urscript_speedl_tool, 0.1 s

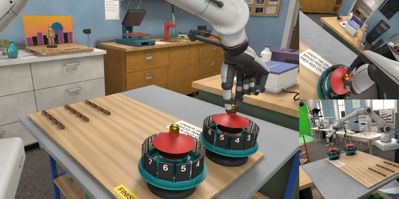R 268 269 711, -2 100 -4, 74 4 68, 15, tips 21 40 177, 23 90 179, 9 63 102, -14 59 91, -31 57 82. Base. Camera 465, 1 34 94, 100 -2 0

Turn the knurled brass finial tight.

speedl(in_tool([0.000, 0.000, 0.000, 0.00, 0.00, 0.00]), a=5)
rq_move(237)
set_thumb([-0.067, 0.033, 0.000])
set_index([0.057, -0.030, 0.000])
set_middle([0.000, 0.000, 0.000])
set_ring([0.000, 0.000, 0.000])
set_little([0.000, 0.000, 0.000])
set_base([0.000, 0.000, 0.00])
